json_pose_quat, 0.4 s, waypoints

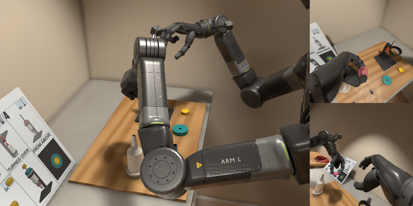R 521 -167 312, 29 73 -62, 58 39 72, 50, tips 15 14 125, 24 79 126, 6 79 125, -10 40 66, -22 39 60. L 536 12 230, -20 -49 -85, -98 1 22, 25, tips 15 -26 124, 24 -65 125, 6 -68 125, -10 -42 56, -22 -42 51. Base. Camera 154 815 700, 35 -80 -49, -92 -40 -1
{"right": {"position": [0.521, -0.167, 0.312], "rotation": [0.006, -0.343, -0.832, -0.436], "gripper": 0.050, "thumb": [0.015, 0.014, 0.125], "index": [0.024, 0.079, 0.126], "middle": [0.006, 0.079, 0.125], "ring": [-0.010, 0.040, 0.066], "little": [-0.022, 0.039, 0.060]}, "left": {"position": [0.536, 0.012, 0.230], "rotation": [0.253, 0.696, -0.664, 0.100], "gripper": 0.025, "thumb": [0.015, -0.026, 0.124], "index": [0.024, -0.065, 0.125], "middle": [0.006, -0.068, 0.125], "ring": [-0.010, -0.042, 0.056], "little": [-0.022, -0.042, 0.051]}, "base": [0.000, 0.000, 0.000]}

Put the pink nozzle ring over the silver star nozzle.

{"right": {"position": [0.517, -0.145, 0.316], "rotation": [0.037, -0.323, -0.818, -0.474], "ring": [-0.010, 0.041, 0.066], "little": [-0.021, 0.039, 0.060]}, "left": {"position": [0.530, 0.013, 0.248], "rotation": [0.349, 0.699, -0.609, 0.138], "gripper": 0.010, "thumb": [0.016, -0.037, 0.122], "index": [0.023, -0.059, 0.123], "middle": [0.006, -0.062, 0.123], "ring": [-0.011, -0.042, 0.056], "little": [-0.021, -0.041, 0.051]}}
